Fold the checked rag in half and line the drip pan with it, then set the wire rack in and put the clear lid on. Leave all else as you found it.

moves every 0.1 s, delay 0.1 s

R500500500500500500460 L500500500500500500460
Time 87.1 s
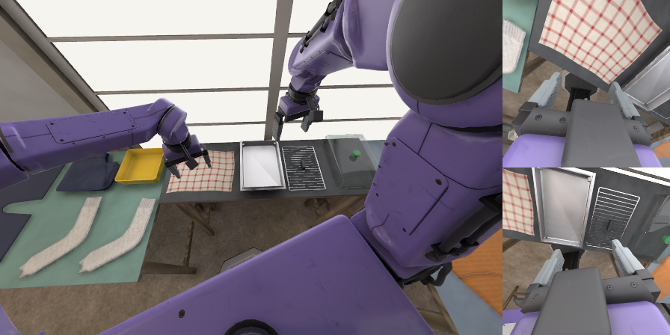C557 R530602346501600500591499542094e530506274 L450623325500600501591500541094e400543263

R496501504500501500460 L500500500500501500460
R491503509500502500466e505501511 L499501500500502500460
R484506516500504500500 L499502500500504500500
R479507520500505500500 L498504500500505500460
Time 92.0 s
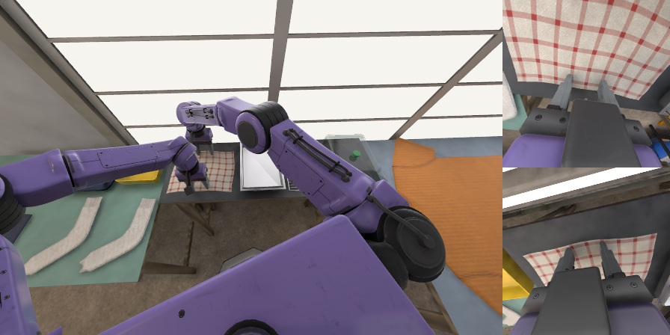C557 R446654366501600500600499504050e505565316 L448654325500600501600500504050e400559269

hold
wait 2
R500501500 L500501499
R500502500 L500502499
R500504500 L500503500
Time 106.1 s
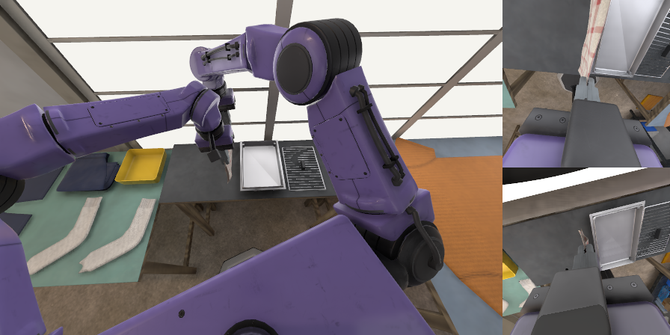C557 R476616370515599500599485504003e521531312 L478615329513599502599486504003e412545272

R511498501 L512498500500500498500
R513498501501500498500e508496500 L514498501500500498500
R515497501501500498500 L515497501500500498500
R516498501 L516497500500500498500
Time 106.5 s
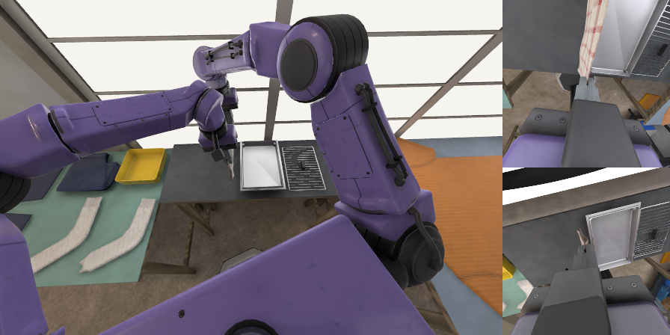C557 R480615371516599500599484504003e523530312 L482614329515599501599485504003e413545273

R517498502500500497500 L517497500500500497500
R518499501500500497500 L518498500500500497500
R519498502500500497500 L519498501500500497500
R520498502500500497500 L520498501500500497500
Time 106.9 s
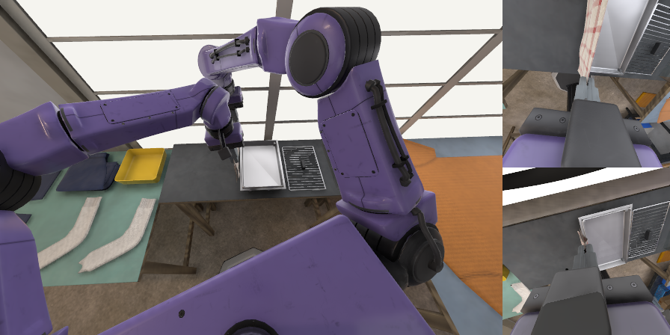C557 R485614371519598501598481504003e526528312 L487613329518598502598482504003e416546274

R522498502500500497500 L522499501500500497500
R523498501500500497500 L523499500500500497500
R523499501501500497500 L524499500500500496500
R524499501501500497500 L524499500
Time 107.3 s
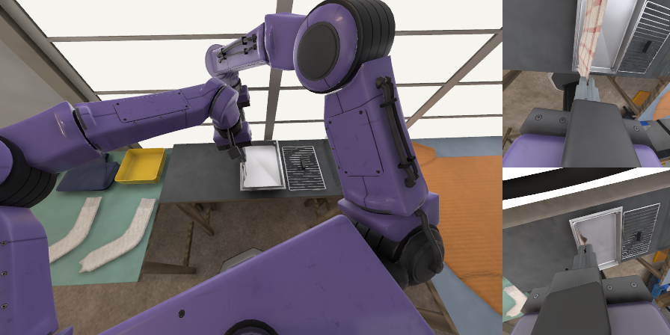C557 R492614372521598501598479504003e528526311 L494613330521598502598479504003e419547276

R525499501501500496500 L525499500500500496500e514502505
R526499501500500496500 L526499500500500496500
R527499501500500496500 L528500500500500496500
R529500501500500496500 L530500500500500496500
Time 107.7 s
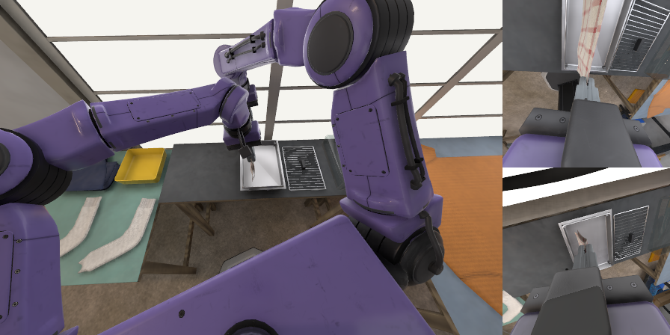C557 R499613372525597501597475504003e531524310 L501612330525597502597475504003e424548278

R532501501500500496500 L532501500500500496500
R533501501500500496500 L533501500500500496500
R533501502500500496500 L533502500500500496500
R533502502500500496500 L533502500501500496500
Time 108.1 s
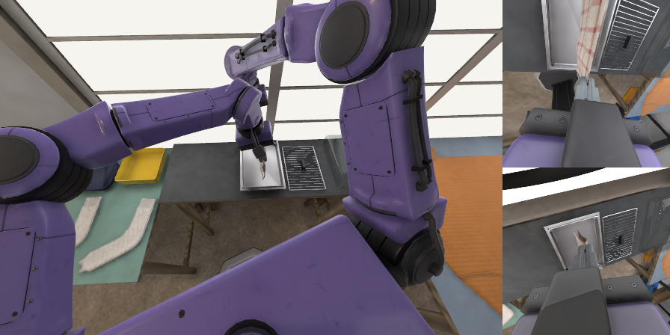C557 R509614373529596501596471504003e534522310 L511613330528596502596472504003e430550280

R531502501501500496500 L531502500501500495500
R528503501501500495500 L528503500500500495500
R523503500 L524503500500500496500
R519504500500500496500 L520504500500500497500
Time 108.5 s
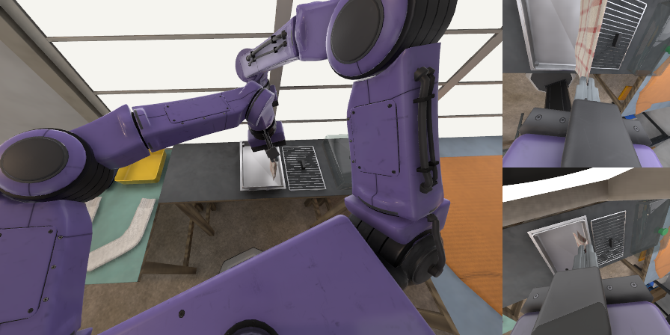C557 R517615373532595502595468504003e536520309 L519613331532595502595468504003e433552281

R515505501 L515506500
R512508501 L513509500
R510511501 L510511500500500499500
R508513501e505502506 L509513500
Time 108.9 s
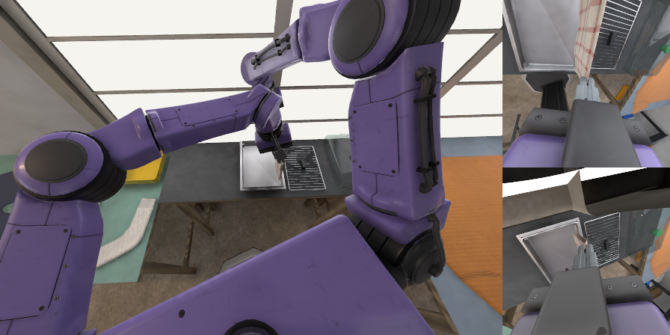C557 R522617373535594501594465504003e537520310 L524616331534594502594466504003e438554282

R507515501 L507514500
R505515500 L505515500
R503515500 L503515500
R502513500 L501514500
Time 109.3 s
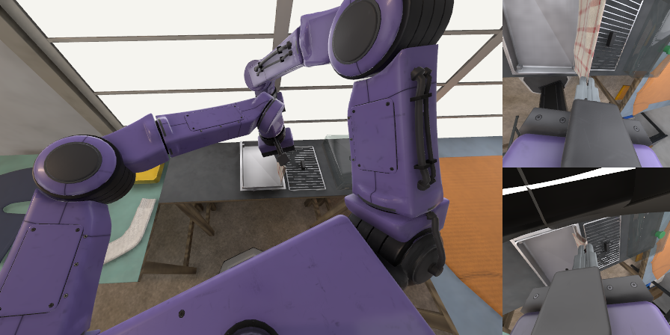C557 R524622373535594501594465504003e538522312 L526620331534594502594466504003e439557283

R499512500 L499513499
R497512500 L497513499
R496511500 L495512499
R494510500 L494511499
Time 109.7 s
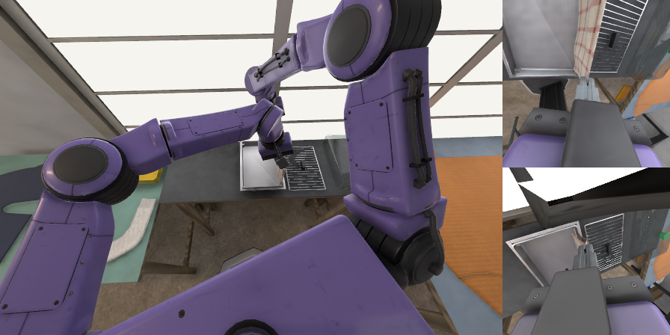C557 R524626373535594501594465504003e536524313 L526624331534594502594466504003e439559284

R494509500 L494510499
R494509500 L493510499
R493509500 L493509499
R493508500 L493508499
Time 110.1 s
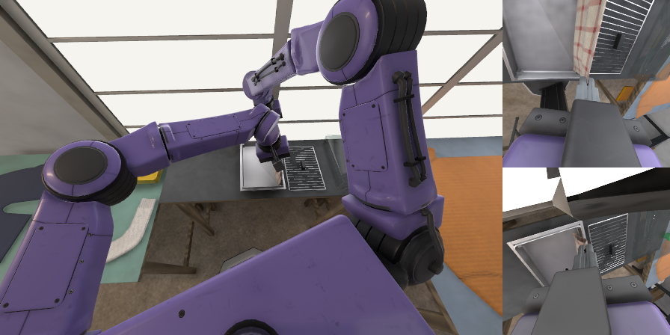C557 R522628373535594501594465504003e535525314 L524628331534594502594466504003e437561284

R492507500 L492507499
R492507500 L492507499
R491506500 L491506499
R491506500 L491506499
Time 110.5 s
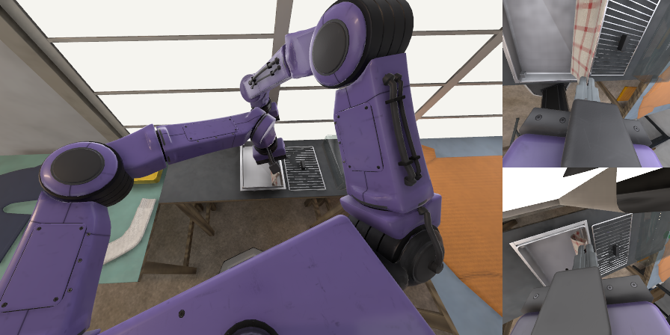C557 R520631373535594501594465504003e533527315 L522630331534594502594466504003e435561284

R491506500 L490506499
R491505500 L490505499
R491505500 L491505499
R491504500 L491504499
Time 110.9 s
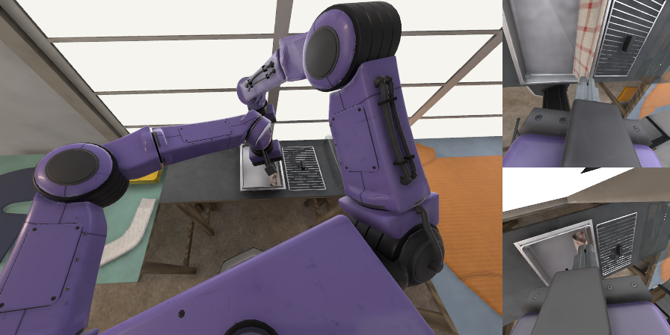C557 R517632373535594501594465504003e531528315 L519631330534594502594466504003e433562283

R491504500 L492504499
R492503500 L492503499
R494502500
hold
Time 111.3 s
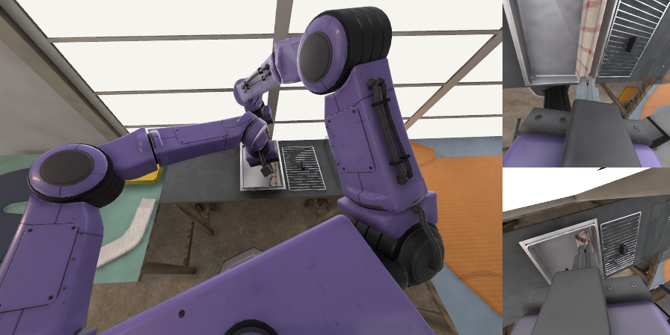C557 R514634373535594501594465504003e530530316 L516632330534594502594466504003e431562283

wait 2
L500500500
hold
R500500500
R498502500 L498502499
R496504499 L496504499
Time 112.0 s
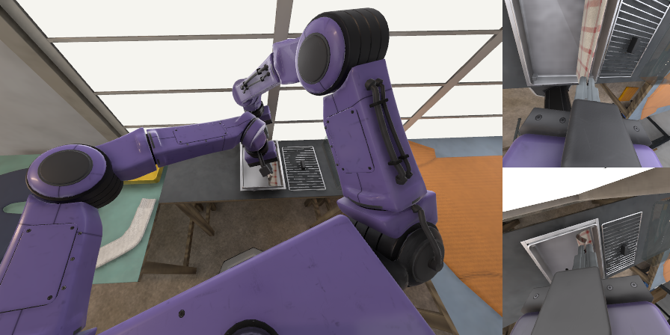C557 R514634373535594501594465504003e529530316 L516633330534594502594466504003e430562283

R494506499 L494507499
R492507499501500501500 L493508499
R491508499 L491509499500500501500
R490509498 L491510499
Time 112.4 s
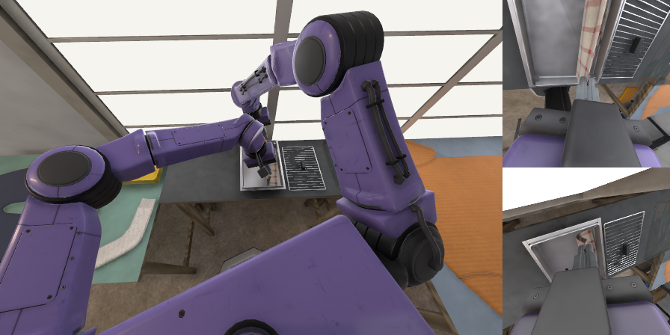C557 R512635372535594502594465504003e528531316 L514635330534594502594466504003e429563283

R490510498500500501500 L490511499
R489510498 L489512499500500501500
R489511499500500501500 L489512499
R488512499500500502500 L489512499500500501500
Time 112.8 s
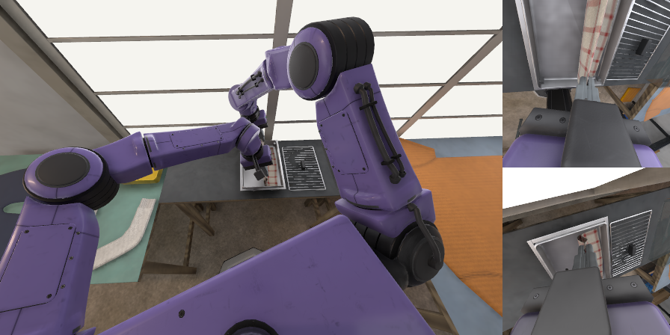C557 R509638372534594502594466504003e526533317 L511638330533594502594467504003e427564283

R489512499 L489512499500500502500
R489512500500500502500 L488512500
R489513500500500502500 L489513500500500502500e497500499
R489513500500500502500 L489513500500500502500
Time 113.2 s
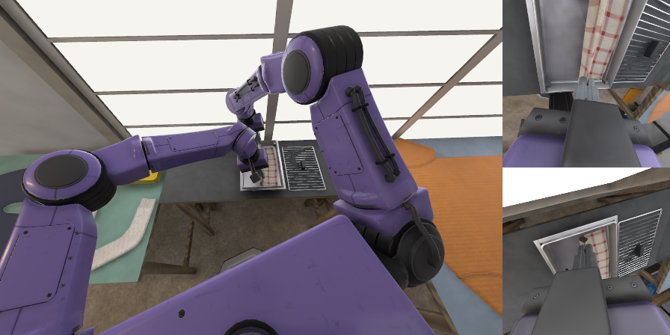C557 R506642372532595502595468504003e524536318 L508642330532595502595468504003e425565283

R489513499500499502500 L489512500500500502500
R489512499500499502500 L489512499
R490512499500500502500 L490512499500500502500
R490511500500500502500 L491512499500500502500
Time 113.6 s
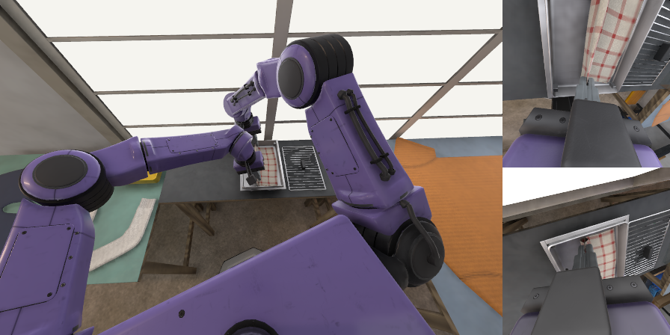C557 R502646372530595502595470505003e523539319 L505645330530595502595470504003e424565282

R491511500500500502500 L491511500500500502500
R491511500500500502500 L492511500500500502500
R492510500501500502500 L492510500500500502500
R493509499500500502500 L493510500500500502500
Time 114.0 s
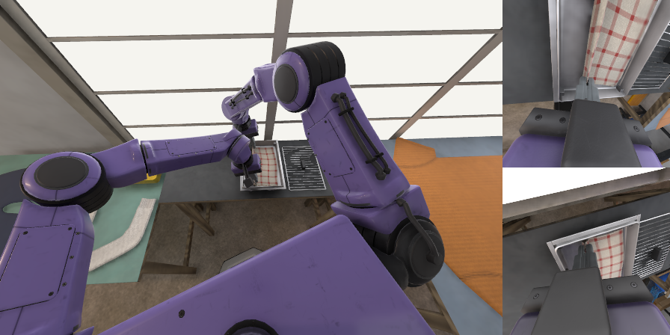C557 R500649372528596501596471504003e522541319 L502649330528596502596472504003e424566282

R494508499500500502500 L494509500
R495507499500500502500 L495508500
R497505500 L496505500500500501500
hold
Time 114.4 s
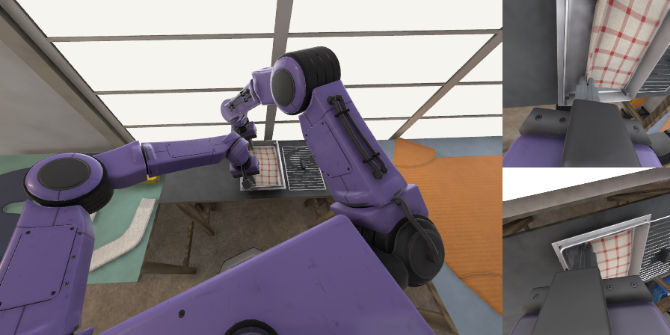C557 R498651371527596502596473504003e521543320 L500651330526596502596473504003e424567282

L499501499
hold
hold
hold
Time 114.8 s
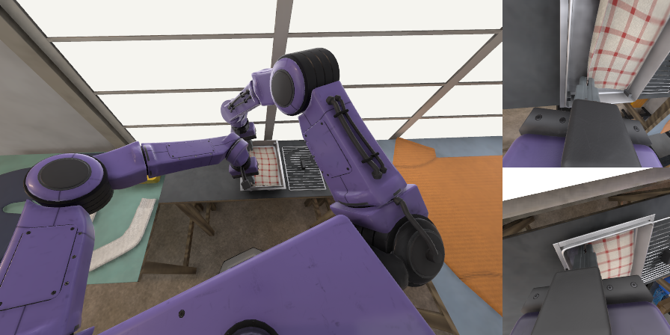C557 R498652371526597502596474504003e521543320 L500652330526597502597474504003e424567282

R500500500500500500514 L500500500500500500514
R500500500500500500511 L500500500500500500511
hold
hold
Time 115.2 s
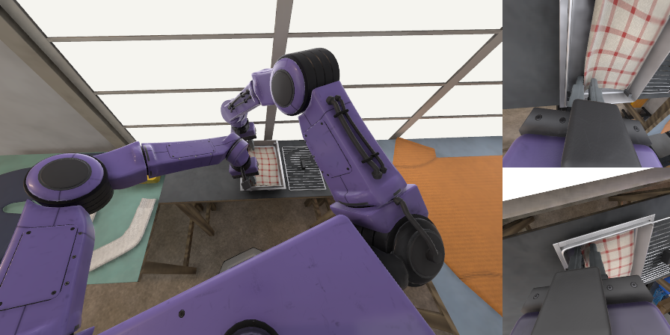C557 R498652371526597502596474504014e521543320 L500652330526597502597474504014e424567282

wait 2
L500499500
R499499500 L499498500
R499497500 L498496500
R498494500 L498493500
R498492500 L497491500
